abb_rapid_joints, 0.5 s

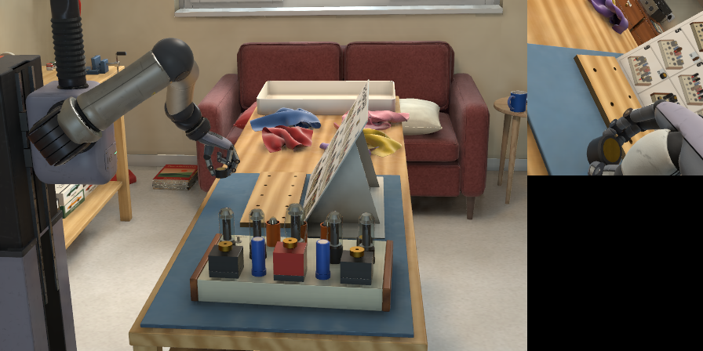R joints 125 -10 68 113 -107 -61 111, 337 205 72, 0 0 -100, 94 35 0, 24, tips 13 21 104, 20 58 105, 5 58 105, -8 35 48. Torso joints 731. Base. Camera 707 -1753 718, -13 94 -31, 99 12 -3
MoveAbsJ [124.5,-10.2,68.3,112.5,-107.2,-60.6,111.4], vmax, fine, tool0;
g_MoveTo 24.5;
Set_thumb [12.9,21.0,104.0];
Set_index [19.9,58.2,104.9];
Set_middle [4.8,58.0,104.8];
Set_ring [-8.3,34.6,48.1];
Set_torso [730.8];
Set_base [0.0,0.0,0.0];

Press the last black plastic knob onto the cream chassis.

MoveAbsJ [132.0,17.6,67.2,129.3,-102.9,-58.7,97.4], vmax, fine, tool0;
g_MoveTo 9.1;
Set_thumb [14.4,41.1,98.3];
Set_index [18.9,48.1,103.1];
Set_middle [4.8,49.0,101.8];
Set_ring [-8.3,35.6,47.1];
Set_base [0.1,-0.2,0.0];
